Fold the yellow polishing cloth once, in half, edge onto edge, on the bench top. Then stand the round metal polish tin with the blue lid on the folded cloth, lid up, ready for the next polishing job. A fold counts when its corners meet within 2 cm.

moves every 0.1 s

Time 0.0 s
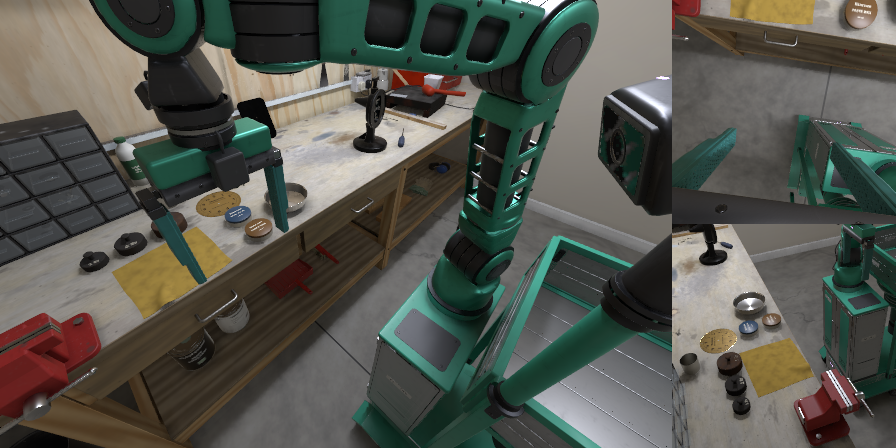C542 R465573314500600499570500572128e564513342

R501499499500500500460
R496502503500497500460
R489506512500492500460
R480512522500487500460
R473517529501482500460
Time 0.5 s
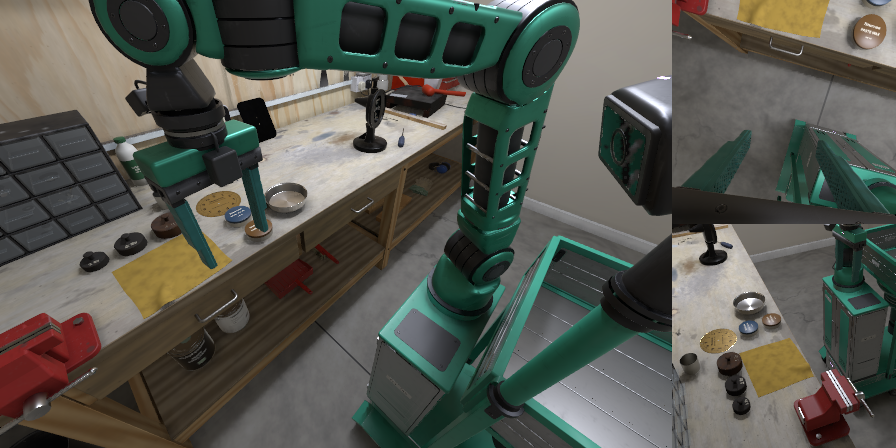C542 R459577321500600499558501581078e561514344

R469519533501480500460
R467520535500478501466
R467521536500478501500
R468520535500478501500
R466521536500478501500
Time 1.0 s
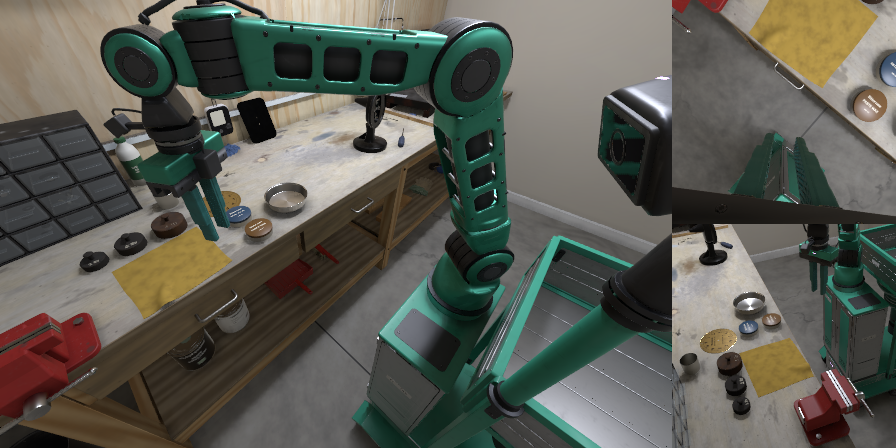C542 R440589341500600499520501598028e546519349

R467521537500478500500
R467521535500478500500
R468521535500478501500
R468522535500478501500
R467523535500478501500
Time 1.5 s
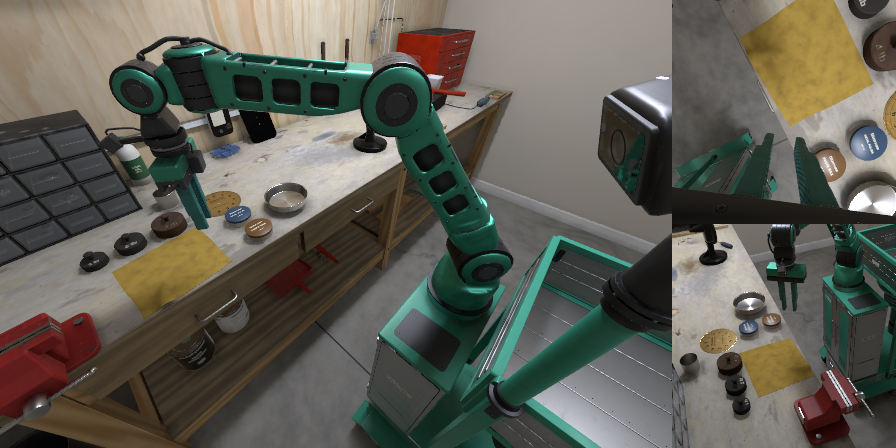C542 R423600360501600499481501598028e527530358

R468524534500479501500
R468525534501478501500
R470526533501478501500
R471527532500479501500
R471529532500479500500
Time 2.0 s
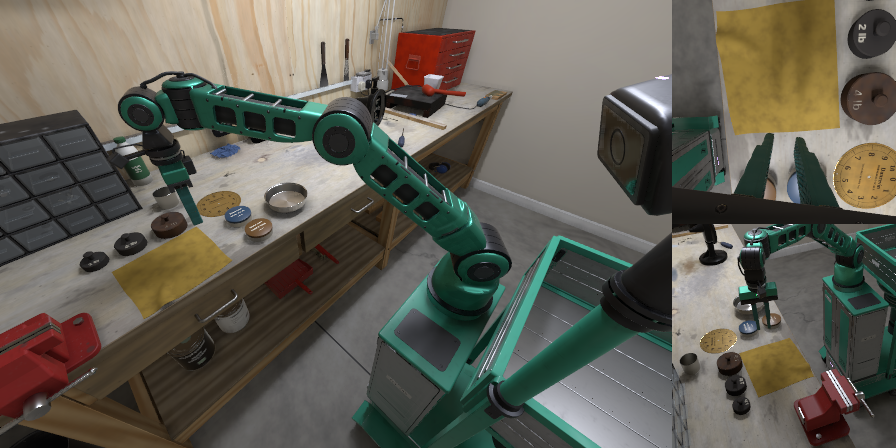C542 R404616381500600499439501579028e507550370

R474529529500480500500
R479527525500485500500
R485521519
R493512510
hold
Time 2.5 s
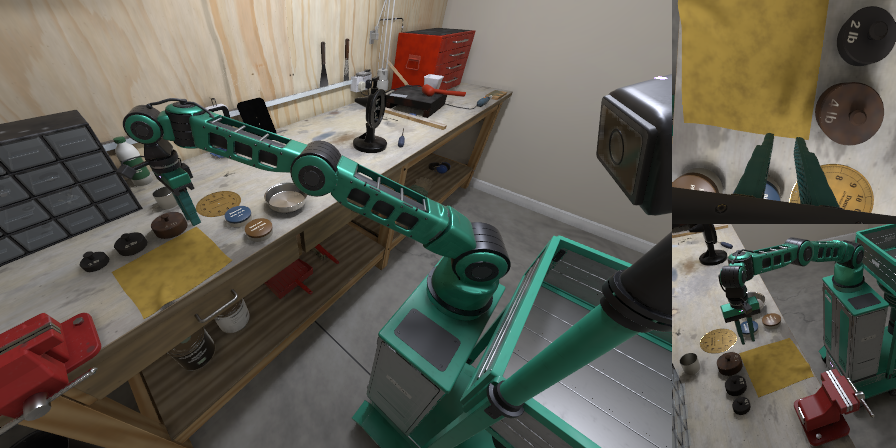C542 R394626392501600499426502567028e492575379

R504500498
hold
hold
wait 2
R506499497
hold
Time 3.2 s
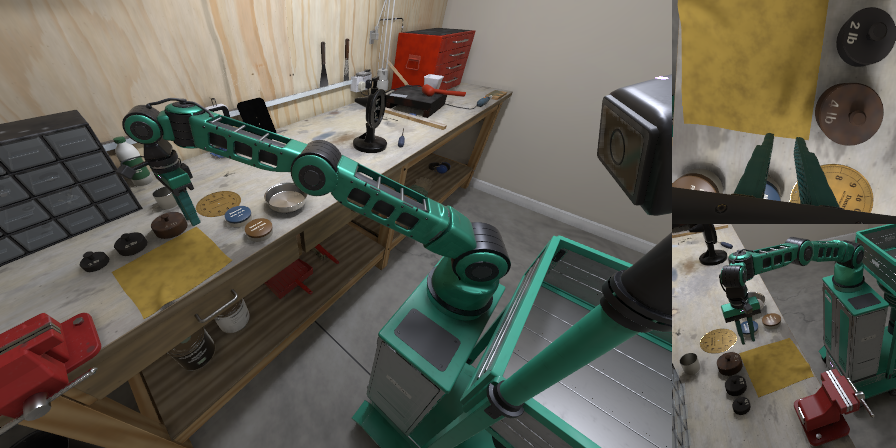C542 R394626392501600499426501568028e492574379

hold
hold
R504504500
R501511502
R499518504
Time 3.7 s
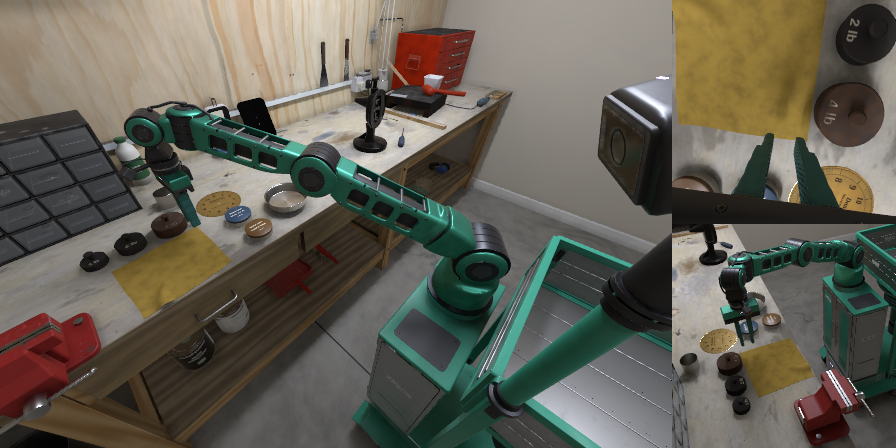C542 R393628393501600499426501568028e492576379

R498522505
R498522505
R499520503
R502514502
R504509500
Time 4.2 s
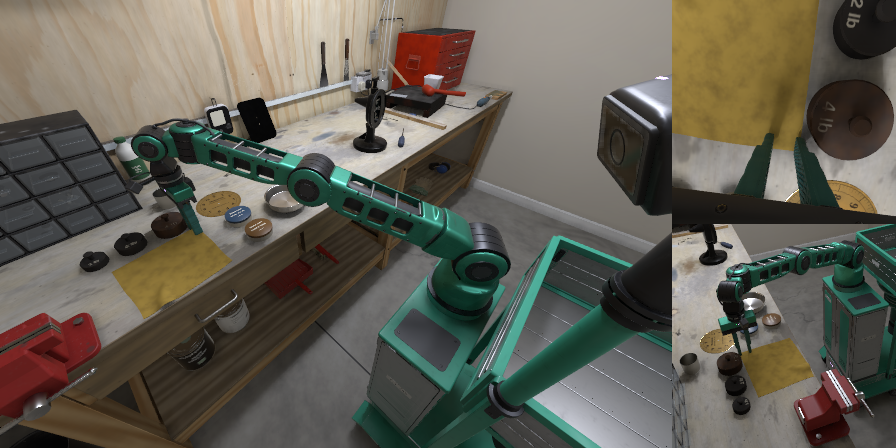C542 R390639396501600499426501568028e489583381

R505504499
R506503498
R506503498
R505504498
hold
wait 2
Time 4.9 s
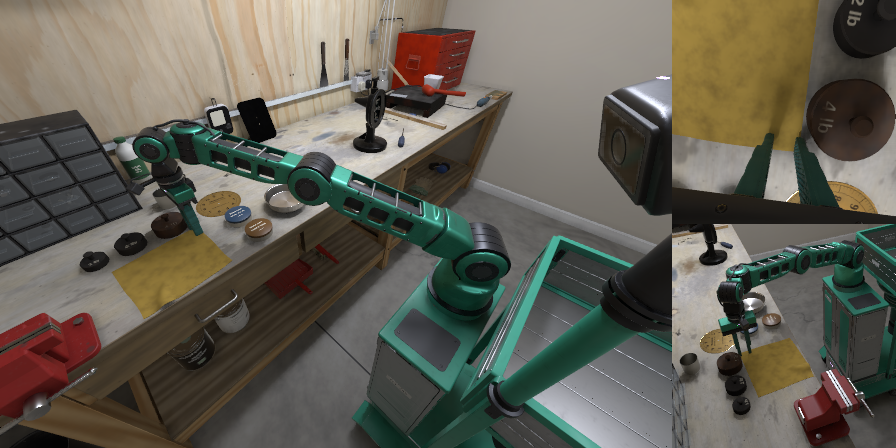C542 R390640396501600500426501568028e489583381

hold
R506503497500500500492
R507503496e498506502
R508503495e499502501
R508503495500500500492e498505501
R507503495500500500492
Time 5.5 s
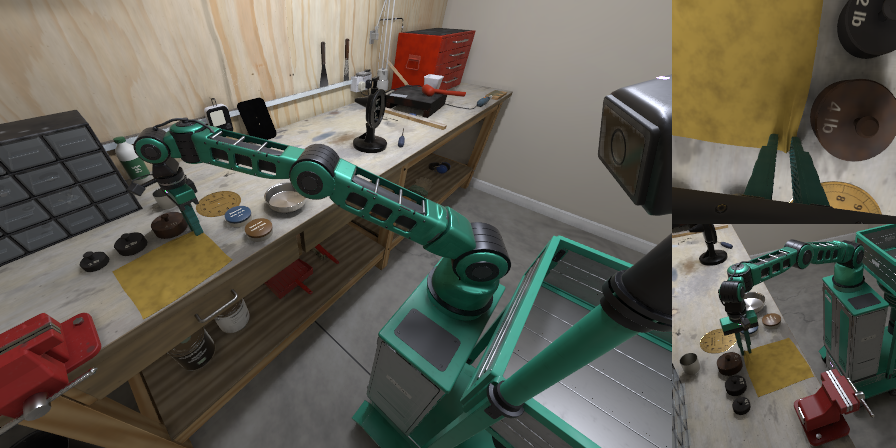C542 R391640395500600500426501568017e492577379

R506503495500499500493
R506503496500499500495
R506503496
R506503496500500500497
hold
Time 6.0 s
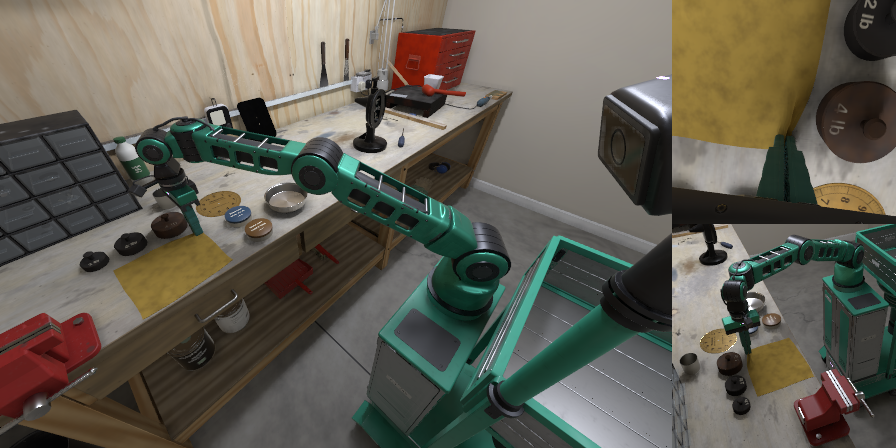C542 R392640394500600499426500567002e493573378

hold
hold
R505492496503500503497
R507483493506500506500
R511479487508500509500
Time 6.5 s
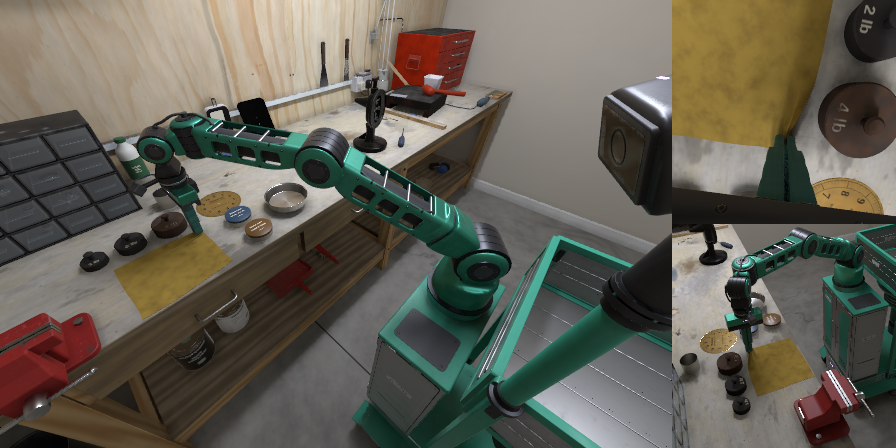C542 R393636392496600504426494567002e497564373

R515483485509500510500
R518482484510500511500e525462443
R518487486510500510500e527470446
R519488485510500511500e528476451
R521490482511500512500e531479453
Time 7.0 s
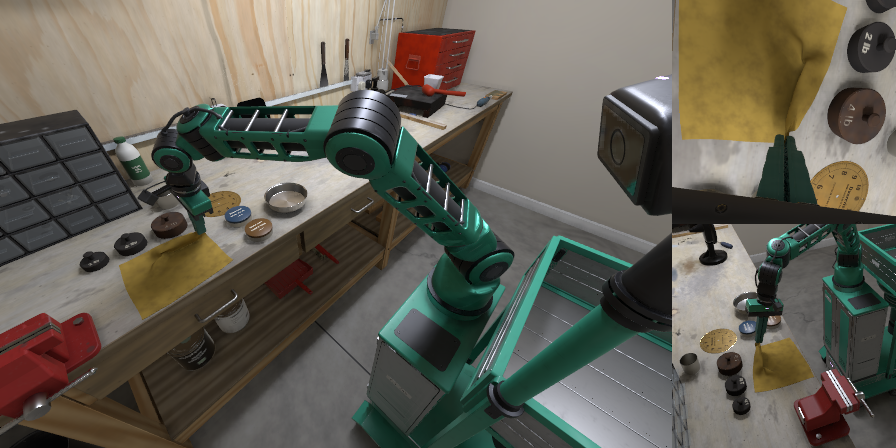C542 R402629384476595519430469564002e516540341

R523493480513501512500e534481458
R525496479514501513500
R526499479514500513500
R525504478514500513500
R522510479513501513500
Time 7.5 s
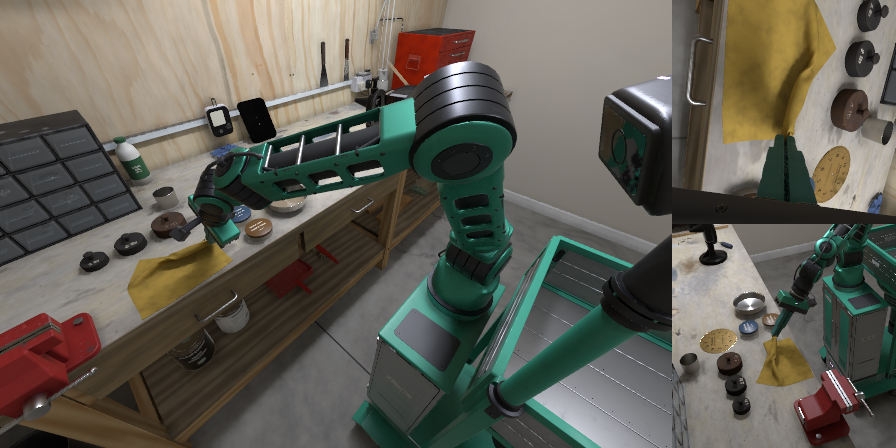C542 R414628373454580540441440554002e540529318

R518514482512501513500
R512517489511500511500
R506514495507500507500
hold
hold
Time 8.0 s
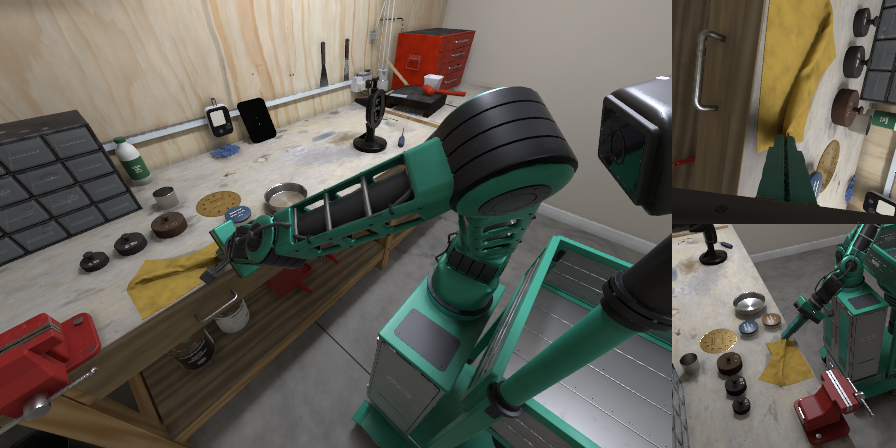C542 R420635368443565551452424543002e544532306

hold
hold
hold
hold
hold
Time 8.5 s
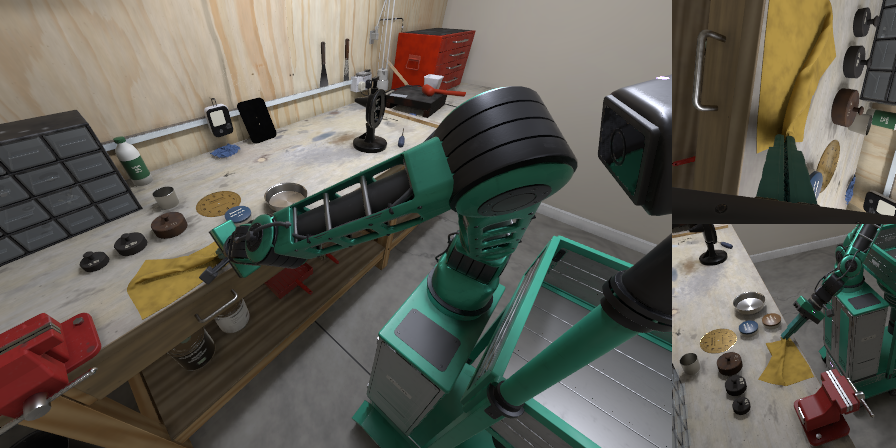C542 R420635368443565551452424544002e544532306

hold
Re487504507
Re486501513
Re486500515
R502499496
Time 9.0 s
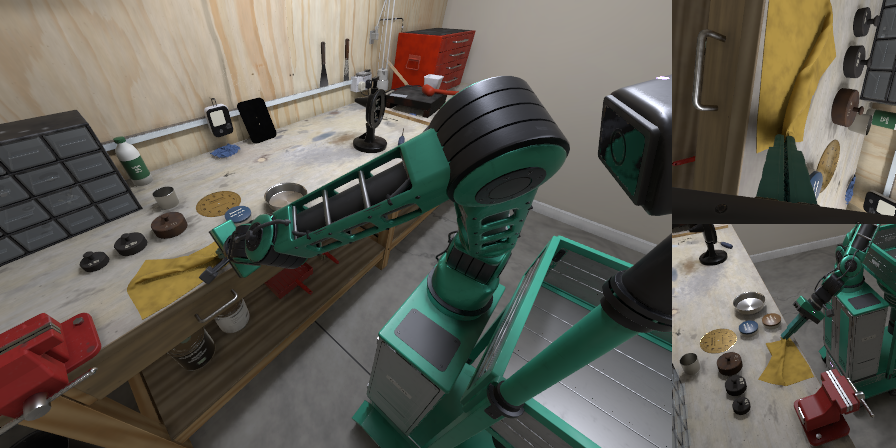C542 R420635368443565551452424544002e543530310

R505498491e492503504
R508499487
R509499488
R507499490
hold
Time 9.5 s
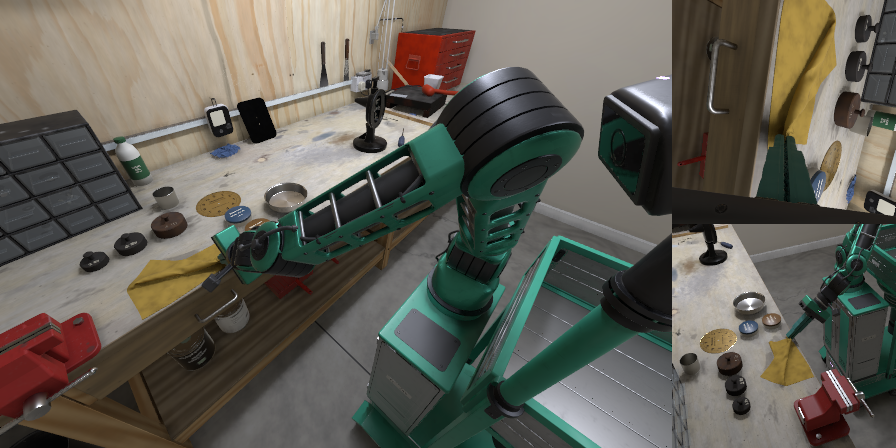C542 R423635364443565551452424543002e546529310

hold
hold
hold
R498490502
R495481506
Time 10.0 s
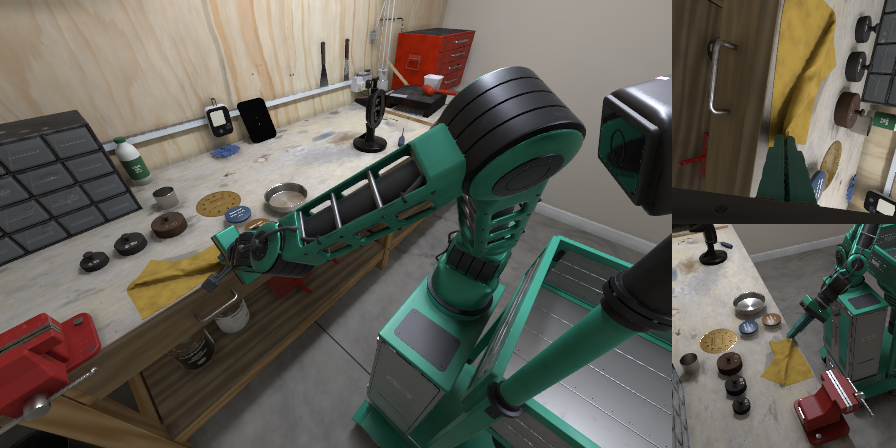C542 R422634364443565551452424543002e547528310

R492475510
R488474513
R484477517
R481483520
R479493521
